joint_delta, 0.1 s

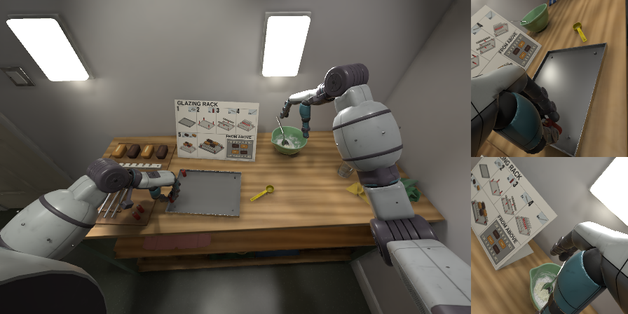R joints 50 22 -23 99 43 -91 -3, 741 -122 282, 0 0 -100, 82 57 0, 119, tips 21 -14 152, 30 130 154, 6 130 155. L joints -10 49 6 127 59 -66 -16, 434 336 94, 0 1 -100, -78 62 0, 7, tips 21 -44 153, 34 -70 155, 9 -71 154. Torso joints 567. Base. Camera 109 13 727, 67 12 -73, 17 -99 0

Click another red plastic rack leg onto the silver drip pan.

R499500500499500500500500t500500500i500500500m500500500 L497496494487508512483493t502484495i498509497m499509496 B500500500
